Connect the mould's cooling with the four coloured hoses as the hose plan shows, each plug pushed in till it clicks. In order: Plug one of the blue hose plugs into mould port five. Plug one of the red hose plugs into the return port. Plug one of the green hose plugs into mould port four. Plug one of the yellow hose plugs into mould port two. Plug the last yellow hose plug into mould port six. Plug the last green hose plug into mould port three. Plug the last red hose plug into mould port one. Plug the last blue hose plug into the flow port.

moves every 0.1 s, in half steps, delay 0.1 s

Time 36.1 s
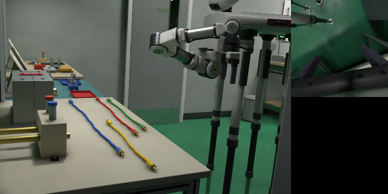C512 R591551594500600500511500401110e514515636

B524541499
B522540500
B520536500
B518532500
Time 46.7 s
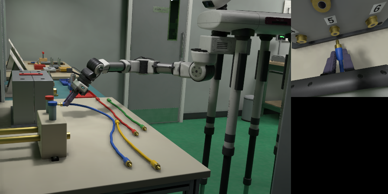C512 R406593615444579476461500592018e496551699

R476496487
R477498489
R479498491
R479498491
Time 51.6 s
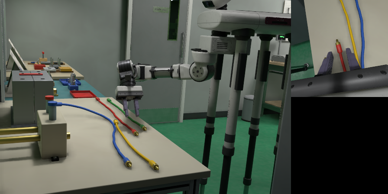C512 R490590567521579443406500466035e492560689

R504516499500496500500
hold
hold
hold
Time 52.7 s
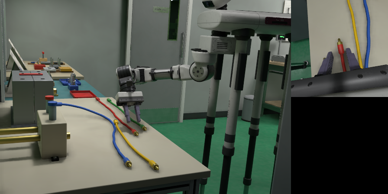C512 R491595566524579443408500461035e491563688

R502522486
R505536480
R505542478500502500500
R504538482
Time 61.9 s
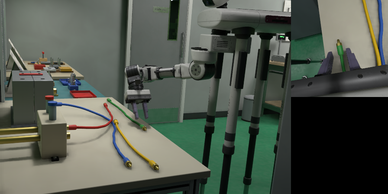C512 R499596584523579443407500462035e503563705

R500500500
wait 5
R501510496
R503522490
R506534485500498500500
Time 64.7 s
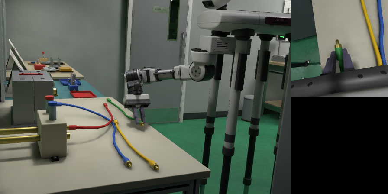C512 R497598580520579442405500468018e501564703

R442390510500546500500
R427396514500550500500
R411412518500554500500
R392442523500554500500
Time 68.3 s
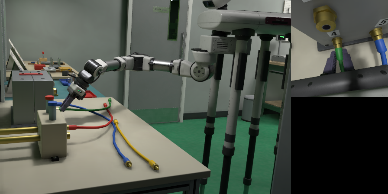C512 R409592589445580476460500592018e487544681

hold
hold
R502498500500500500500
hold
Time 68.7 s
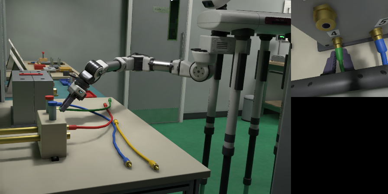C512 R409592589443579475460500592018e487544682

hold
R502498502
R500500500
hold
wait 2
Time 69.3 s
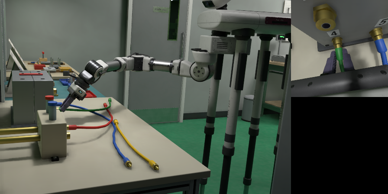C512 R409592589443579475460500592018e487544682

R500500500500500500517
hold
hold
hold
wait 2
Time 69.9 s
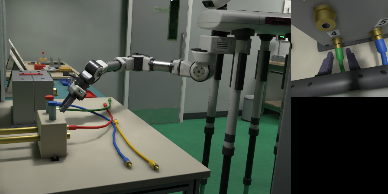C512 R409592589443579475460500592035e487544682

hold
R511488506
R527472512
R547454509500492500500
R563446499500478498500
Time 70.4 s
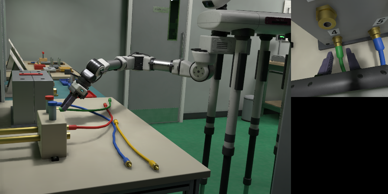C512 R411590590443578475460500592035e488543684

R577454466500466498500
R585476429500460500500
R589492399500458500500
R588500393500460500500
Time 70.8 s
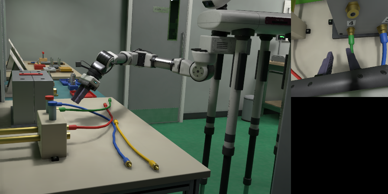C512 R426581584450579464442500581035e490539688

R588500393500460500500
R588500393500460500500
R588500393500460498500
R588500393500460498500
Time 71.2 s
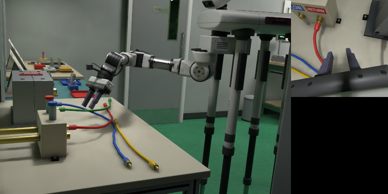C512 R442581564460579453423500564035e486540678

R587500395500460500500
R589500395500460500500
R589500395500460500500
R589500395498460500500
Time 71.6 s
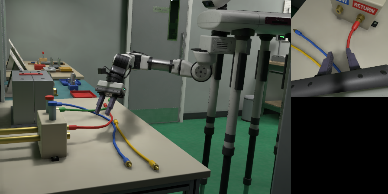C512 R462581539477579443407500537035e483541663

R587500397498460500500
R587500399500460500500
R589498397500460500500
R589500397498460500500
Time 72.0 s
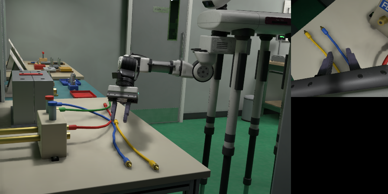C512 R481581518494579439400500509035e482542644

R589504399498460500500
R588510401500460500500
R576530416500460500500
R557556437498462500500
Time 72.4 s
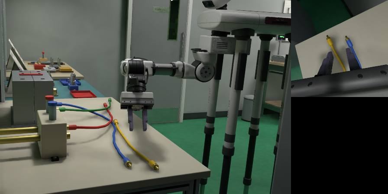C512 R499582496512579440402500480035e486545621

R535566463498472500500
R521556479500484500500
R509536491500492500500
hold
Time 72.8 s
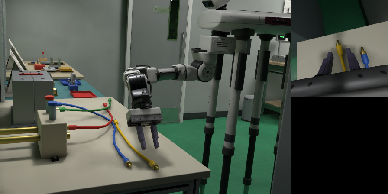C512 R508594487524579444408500460035e491553610

hold
hold
hold
hold
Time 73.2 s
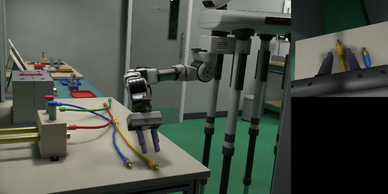C512 R509595487525579444409500459035e491554610

R501510496
R503522490
R508536487
R508540485
R506538487
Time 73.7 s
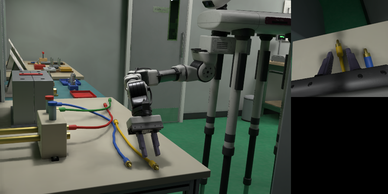C512 R509599485525579444409500459035e492556608

R504528488
R503514494
hold
hold
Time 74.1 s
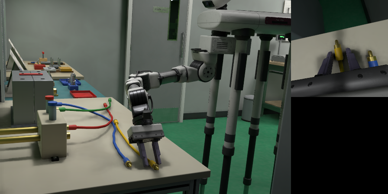C512 R510605483525579444409500459035e494559606

R502502500500500500465
hold
hold
hold
R500502500
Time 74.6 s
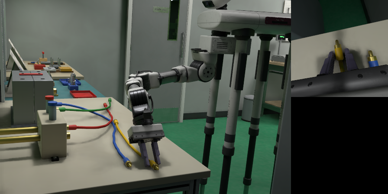C512 R510605483525579444409500459028e494559606

hold
hold
hold
R497482510500502500500
R491460519500506500500
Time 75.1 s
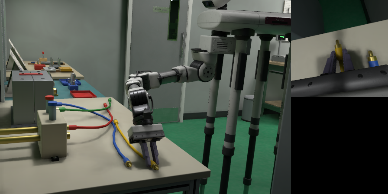C512 R510605483525579444409500459018e494559606

R483426532500514500500
R480406542500520500500
R475392549500524500500
R475390551502526500500
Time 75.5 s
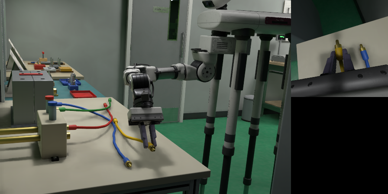C512 R507589490519579441405499469018e490551613

R477388551502526498500
R476388553500526500500
R471394563500528500500
R468406572500530500500e491446565
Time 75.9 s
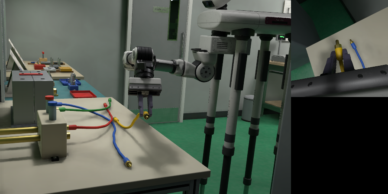C512 R503569500509579439401500486018e486537624

R461432590500530500500e491460581
R455462605502530500500e492468600
R450488614502528500500
R450504616500528498500
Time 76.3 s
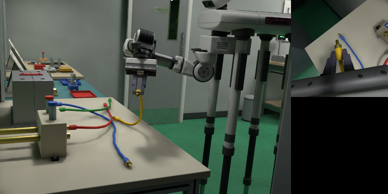C512 R493554521493579439401500510018e484527641

R449512618500526498500
R449514618502526500500
R449514618502526500500
R449514618502528500500
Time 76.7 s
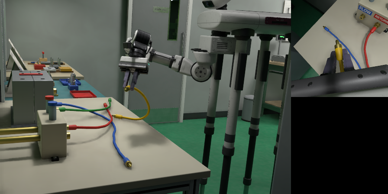C512 R483556545482579441404500529018e485526665

R451514618500528500500
R451514618500526500500
R451514618500526500500
R451512618502526500500
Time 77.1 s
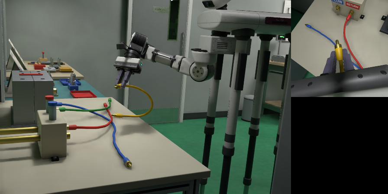C512 R473558570471578445412500547018e492528688

R451512618502526498500
R449514618502528498500
R442516615500528500500
R431516605500528500500e547522555
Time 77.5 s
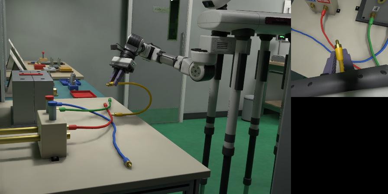C512 R463561594461579452423500563018e503532707

R411518589500530500500e528520532
R395520570502532500500e507510509
R384522549502530500500
R378522532500528500500
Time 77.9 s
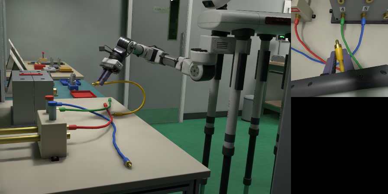C512 R446564610453579460436500577018e510536715

R376520521500528502500
R380520518500526502500
R400516510500522502500
R423510503500516502500
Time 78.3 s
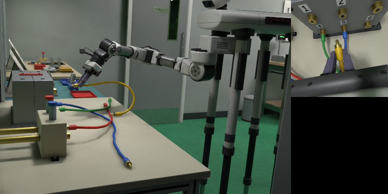C512 R422569617447579470452500588018e503536708

R450504497500510502500
R471500492500506502500
R473500488500504502500
R468498483
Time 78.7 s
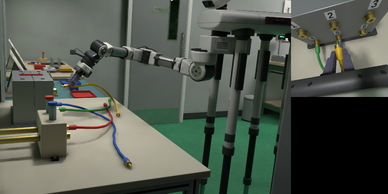C512 R410571617444579475459500591018e499537702

R475498488500502500500
hold
R500498500
hold
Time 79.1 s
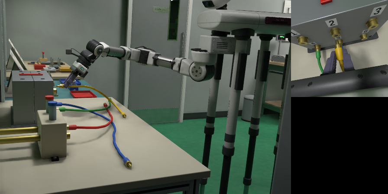C512 R405571615443579476461500592018e496537698

hold
hold
hold
hold
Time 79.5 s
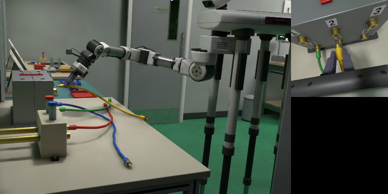C512 R405571615443579476461500592018e496537698

hold
R500500500
hold
hold
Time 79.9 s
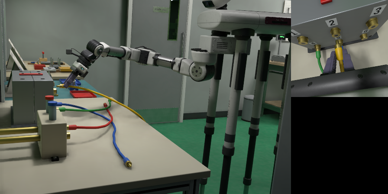C512 R405571615443579476461500592018e496537698

R496500497
R489502494
R481504491
R479502491
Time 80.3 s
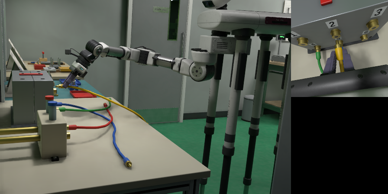C512 R404571614443579476461500592018e495537697

R479500491
R479498491
R477500489
R473500488
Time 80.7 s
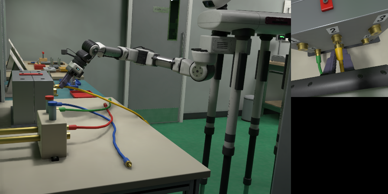C512 R400571613444579476461500592018e493537694

R477500491
hold
R492500497
R502500500
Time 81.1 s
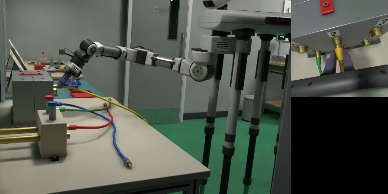C512 R399571612445580476461500592018e492537691

R508500503
hold
hold
R502498500500500500500
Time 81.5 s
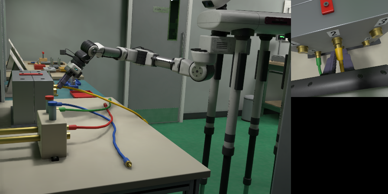C512 R399571612443578476461500592018e493537693

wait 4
R500500500
hold
hold
hold
R500500500500500500518
hold
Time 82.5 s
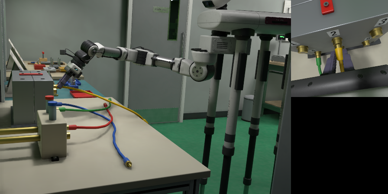C512 R399571612443578476461500592018e493537693

hold
hold
hold
hold
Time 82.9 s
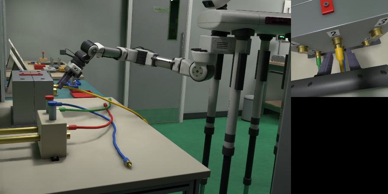C512 R399571612443578476461500592036e493537693

R506494503
R521480509502502498500
R536464517503508496500
R543454524505526493500
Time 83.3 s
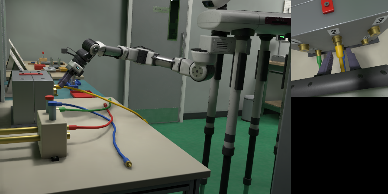C512 R400570613443579476461500592036e493536694

R548456529510544489500
R560468533512558484500
R571484538513564480500
R583502540511568477500
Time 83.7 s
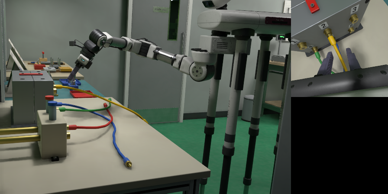C512 R413561619446584500493496600036e496525694

R589514541509568477500
R593520541507568477500
R595520540506568475500
R598520538504568474500
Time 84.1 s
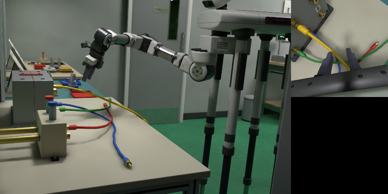C512 R431563628467591526539488592036e496518691

R598520536502568474500e513476506
R600520534498568473500e518478517
R601518532493568475500
R601520530491566475500
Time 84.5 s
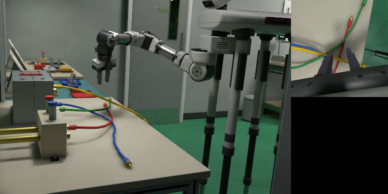C512 R451567635497594533574479564036e498515692

R599520530489566476500
R597518528485568478500
R597518526483568479500
R598518524480568481500e576492577
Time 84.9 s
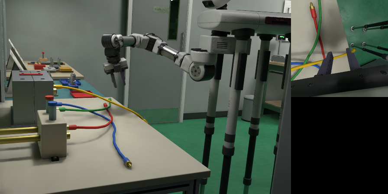C512 R471571641525595519592471527036e505517703

R594520521478568483500e590490579
R589526516476568485500e596512582
R578538509473566488500e598538582
R563554499473566492500
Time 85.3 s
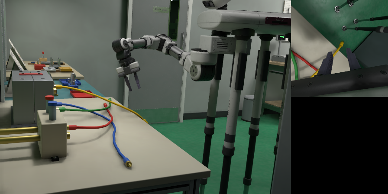C512 R490576645537592489592462488036e522517720

R550566489473566494500e601530560
R537580481474566498500e597510544
R527584478475564503500e589498530
R521580479477558505500e578500523
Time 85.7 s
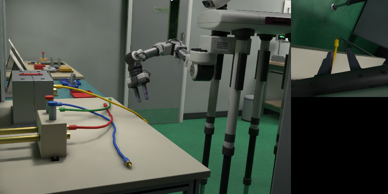C512 R500591642526587457577455455036e542523732

R516568484481546505500e557488512
R514554490487530504500e530484502
R511540493494514503500e506486497
R506524497
